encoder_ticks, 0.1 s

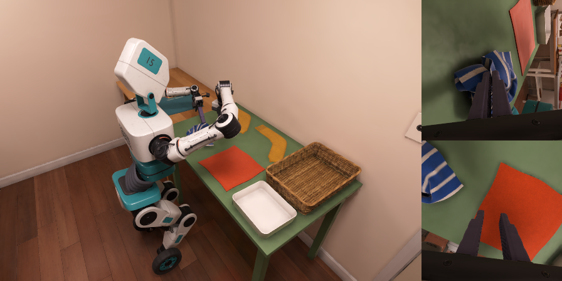R joints 127 35 -105 98 -59 93 40, 428 -150 182, 0 0 -100, 34 -94 0, 28. L joints 73 51 -75 78 -43 81 6, 472 143 61, -23 -82 -53, -15 -51 85, 2. Torso joints 230. Base. Camera -218 -1026 944, 43 67 -61, 84 -55 -2
3498,2441,855,3163,1375,3110,2508,28,2884,2624,1199,2939,1559,2975,2112,2,230,0,0,2048

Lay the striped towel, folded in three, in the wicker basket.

3495,2421,849,3147,1377,3102,2553,28,2898,2629,1197,2938,1550,2987,2122,0,230,0,0,2048
